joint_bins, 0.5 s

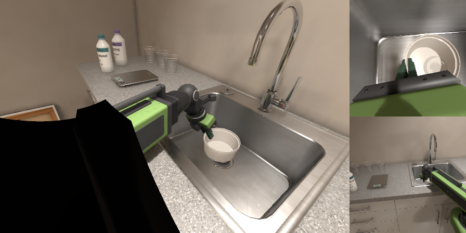R joints 72 22 -14 -63 14, 203 -644 784, -7 -50 -86, -99 -10 13, 6. Torso joints 505. Camera -144 -208 1235, 68 -48 -56, -56 -83 3

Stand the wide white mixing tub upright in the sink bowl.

127 128 127 128 128 101 128
